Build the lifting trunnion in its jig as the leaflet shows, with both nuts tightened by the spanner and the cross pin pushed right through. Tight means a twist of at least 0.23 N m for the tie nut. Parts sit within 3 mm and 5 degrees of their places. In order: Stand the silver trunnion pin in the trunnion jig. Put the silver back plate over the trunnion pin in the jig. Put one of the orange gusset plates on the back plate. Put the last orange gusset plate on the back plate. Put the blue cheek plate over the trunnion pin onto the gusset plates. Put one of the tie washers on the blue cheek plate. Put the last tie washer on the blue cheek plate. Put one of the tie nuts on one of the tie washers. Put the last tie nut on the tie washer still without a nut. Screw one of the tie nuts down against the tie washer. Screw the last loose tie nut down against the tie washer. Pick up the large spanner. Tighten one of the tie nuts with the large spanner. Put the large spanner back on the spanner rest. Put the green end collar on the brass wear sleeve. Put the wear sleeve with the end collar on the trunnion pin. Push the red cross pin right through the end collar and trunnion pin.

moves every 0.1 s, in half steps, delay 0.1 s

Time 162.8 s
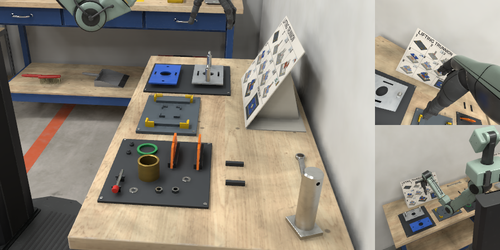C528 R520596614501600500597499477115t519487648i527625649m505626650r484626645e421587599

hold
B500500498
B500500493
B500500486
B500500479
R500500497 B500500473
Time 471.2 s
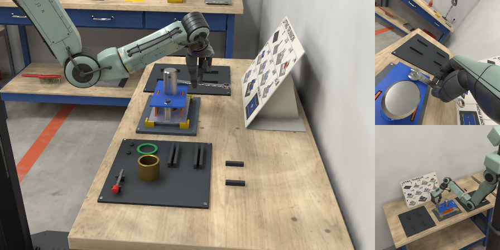C528 R508640588500600507524494597012t519541648i530571650m508571649r487552567e425611538

R493500489502518501500
R493500489500516500500
R493500489500516500500
R493500489500518500500
R492500488500518500500
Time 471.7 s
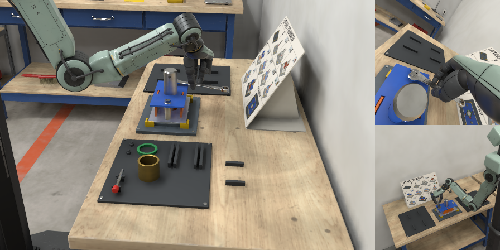C528 R507640585501600507541493591012t519541648i530571650m508572650r487552567e419613537

R489500488500518500500
R490500490500516500500
R491502492499514502500
hold
hold
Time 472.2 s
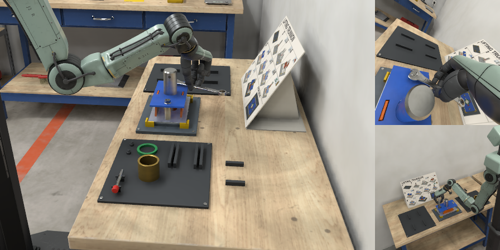C528 R506640583501600507551493586012t519541648i530572650m508572650r487552567e415615536

R496500502500496500500
R499500504500490500500
R499500507500488500500
R499498507500490500500
hold
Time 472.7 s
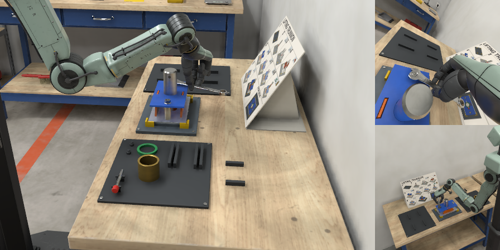C528 R506640584501600507545493589012t519541648i530571650m508572649r487552567e417614536

hold
R497500500
hold
R499500502
R504500501
R513498500
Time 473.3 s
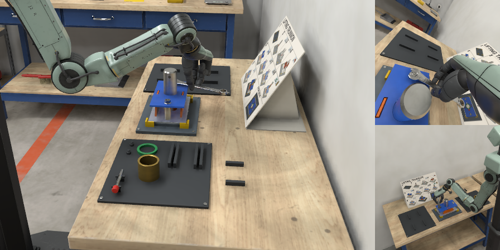C528 R507641584501600507544493590012t520541648i530571650m508572649r487552567e418614536

R520496498
R521496496
R519498495
R518498497
hold
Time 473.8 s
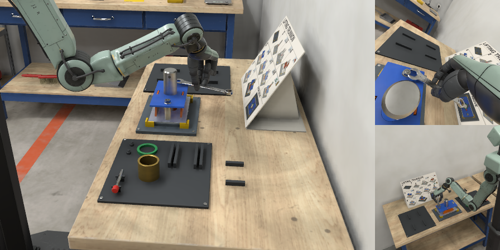C528 R512640583501600507544493590012t521541648i530572650m508571649r487552567e422612537

hold
R498500499
hold
hold
hold
R500488503500496500500
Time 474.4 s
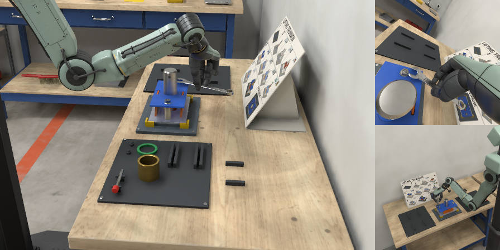C528 R512640583501600507544493590012t521540649i530572650m508571649r487552567e423612537

R499478507500490500500
R497476516498480499500
R497482523498472499500
R498490527500468500500
R497494529500466500500
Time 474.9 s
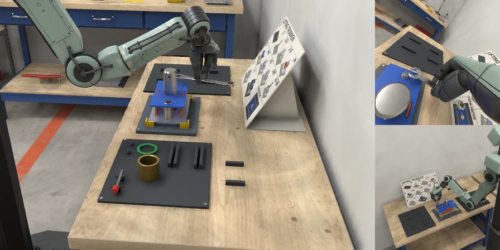C528 R512636588500600507525494597012t521540649i530572650m508571649r487552567e429609539

R496496530500464500500
R496494530501464498500t503523491i498487495
R496494530501464498500
R497496529500466500500
R498494527500466500500
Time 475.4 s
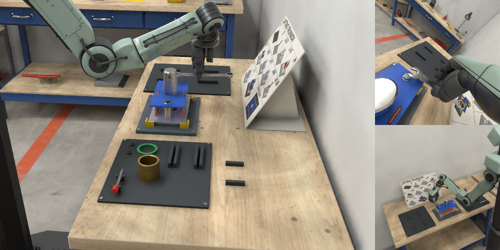C528 R511635596499600506491494599012t521540648i530572650m508571649r487552567e439603543

R497494529501464498500
R497494529501464498500
R497496526500466500500
R497498526500466500500
R497502526501466498500
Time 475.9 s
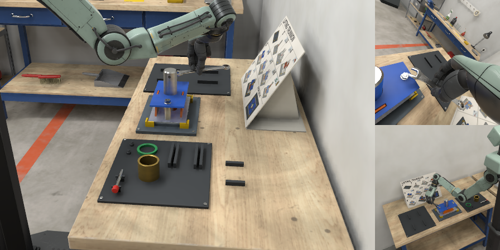C528 R510634604498600506458493590012t521540648i530572650m508571649r487552567e448595550

R498510522501472498500t502523492i498488496
R499518514500480500500
R498522506500490500500
R497520503501496498500
R497512500
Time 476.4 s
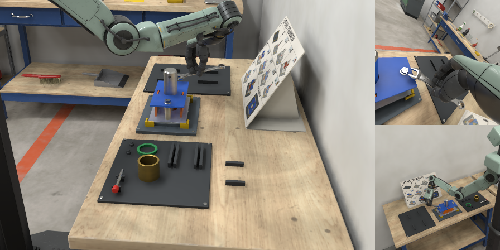C528 R510639608497600506443493582012t520540648i530572650m508571649r487552567e451592554

R498502499
hold
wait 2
R497502497499502502500
R494502498496502502500
R493502496
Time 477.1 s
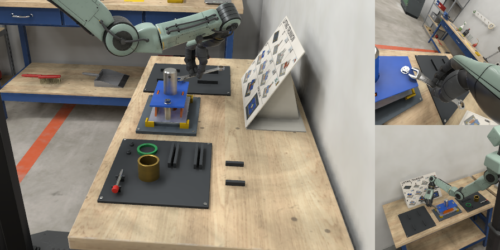C528 R509640607497600506444493583012t520540648i530572650m508571649r487552567e451592553

R495500496
R495500496
R495498496
R495498496
R497500495
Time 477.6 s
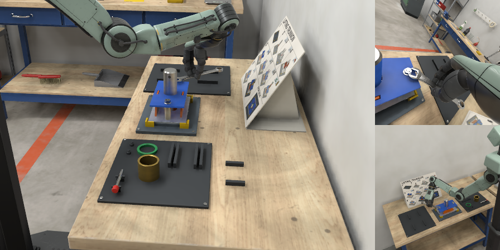C528 R508640606497600505444494583012t520540648i530572650m508571649r487552567e449593553

R497500495
R495498496
R494498495
R492498494
R494498492
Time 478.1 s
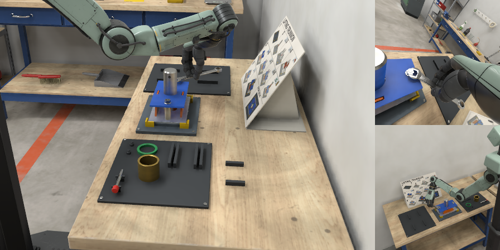C528 R506640605497600505444494583012t520540648i530571650m508571649r487552567e448595552

R494500492
R494500492
R491500492
R494498495
hold
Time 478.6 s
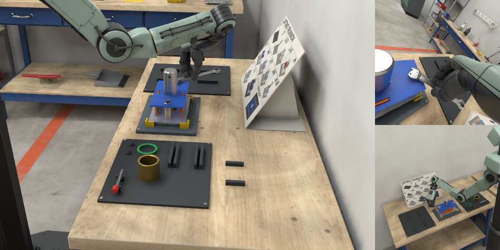C528 R505640604497600505444494583012t519540648i530571650m508571649r487552567e446596551

R500498500
hold
R498498499
hold
hold
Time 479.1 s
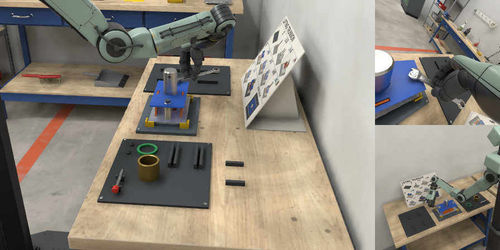C528 R505640604497600505444494583012t519540648i530571650m508571649r487552567e447596551

hold
R501498496500504500500
R504498493500510500500
R506498489500514500500
R507500488500516500500
R507500485500518500500
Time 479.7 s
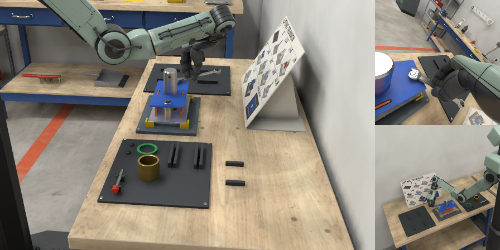C528 R506640602497600505451494587012t519541648i530572650m508571649r487552567e445598549

R506500487500518500500t502522492
R504498485500518500500
R505498484500518500500
R506500487500516500500
R504500485500516500500
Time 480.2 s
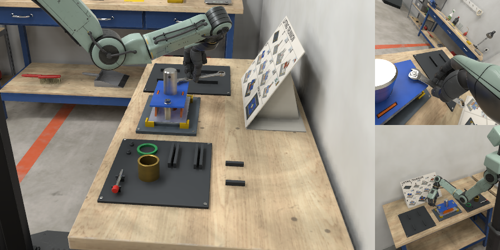C528 R507640599498600506466494594012t519541648i530572650m508572649r487552567e442601546

R504498485500518500500
R504500485500518500500
R504500485498516499500
R503498484498516499500
R499498502502494501500
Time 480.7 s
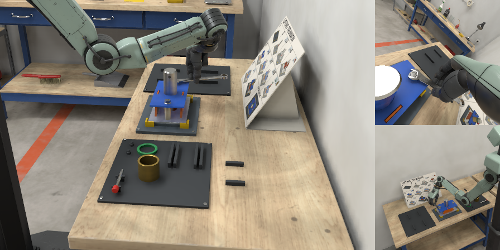C528 R508640597499600506480494598012t518541648i530572650m508572650r487552567e438604544

hold
hold
hold
hold
hold
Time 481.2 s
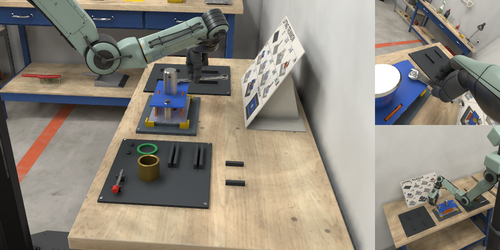C528 R508640597498600506477493597012t519541648i530572650m508572650r487552567e439603544

R501500496500506500500
R502500491500512500500
R500500490500514500500
R500498487498514499500
R500498490t504521493m499486494
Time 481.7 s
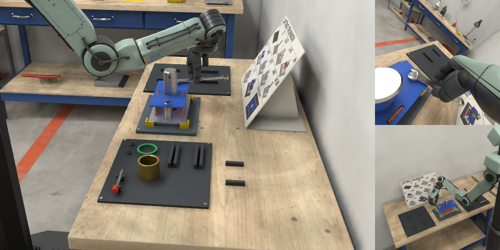C528 R508640596498600506485493599012t518541648i530572650m508573650r487552567e437605543

hold
hold
R499498502500492500500
R498496506500486500500
R498496509500484500500
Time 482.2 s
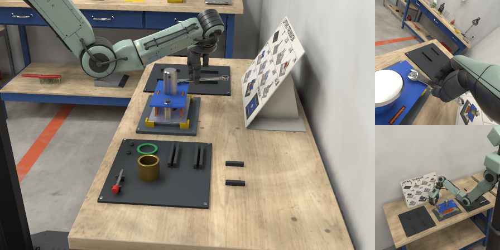C528 R508640597499600506483494598012t518541648i530572650m509572650r487552567e438604544

R497498510500484500500
hold
hold
hold
Rt504522492m499488494
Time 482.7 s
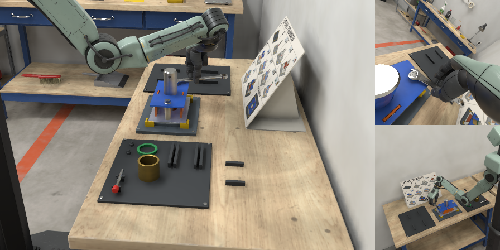C528 R508640598498600506475494597012t519540648i530571650m508571650r487552567e440602545

hold
R503498503
R511500506
R516500508
R518500510
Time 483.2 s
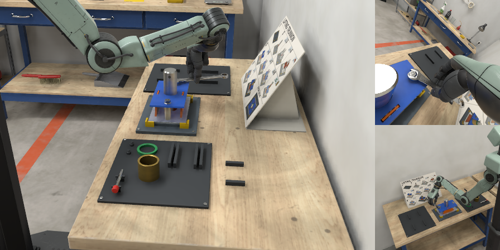C528 R509640599498600506475494597012t519540648i530571650m509571649r487552567e442601546

R516500508
R515498507
R511498506
hold
hold
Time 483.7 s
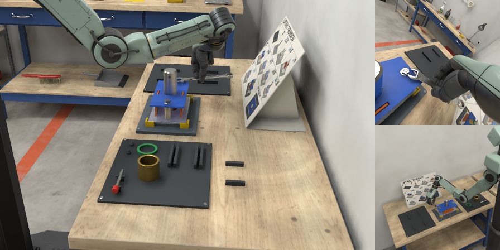C528 R513640601498600506475494597012t520540648i530571650m509571649r487552567e445599547

hold
R510494488500504500500
R520486472500508500500
R532482451500512500500
R540480432498518499500
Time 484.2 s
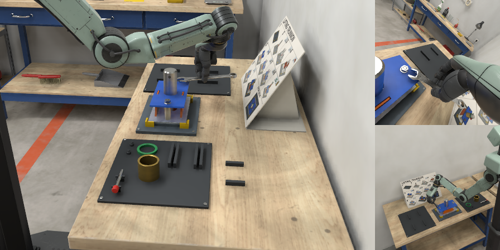C528 R517638595498600506480494598012t520540648i530571650m509571649r487552567e446598544

R537480417498522499500
R526480411500524500500
R508480408499524502500
R490476404497526500500
R475474404498526499500
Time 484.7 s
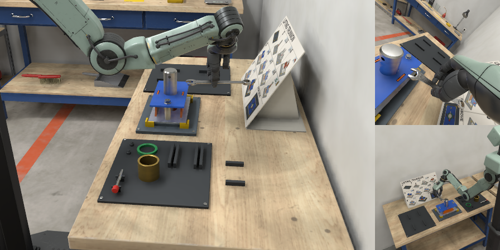C528 R522632570500600506503494600012t520540648i530571650m509571649r487552567e444601533

R464480411497524500500
R457498423497520500500
R457518436499516502500
R468536461499510502500
R482546480499506502500
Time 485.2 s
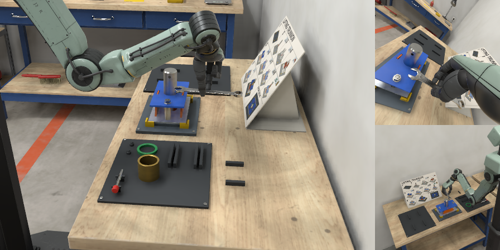C528 R512634551501600505521495598012t520540648i530571650m509571649r487552567e430609526

R494542492
R498528496
hold
R500502500
hold
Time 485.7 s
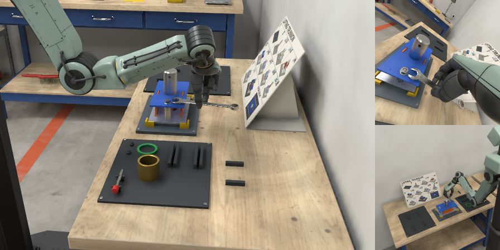C528 R512640550501600505522495597012t520540648i530571650m509571649r487552567e428610526

hold
R499498502
R494496501498500499500
R491496498
R490498500
R492498501
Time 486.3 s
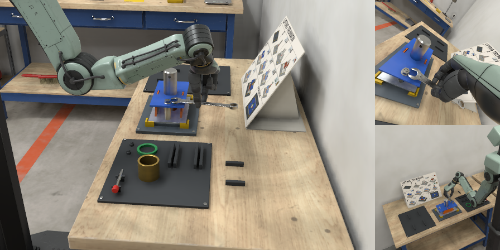C528 R510640549501600504522496597012t520540648i530571650m509571649r487552567e426611526

R494500501t502523492m499489496
R496500499
R493500499
R492498501
R490498502
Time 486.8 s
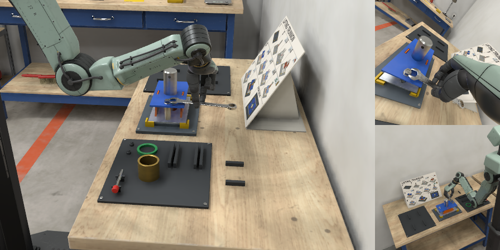C528 R509640550501600504522496597012t519540648i530571650m508571650r487552567e425611526

R493498502
R493500499
R490500500
R488498498
R487498500
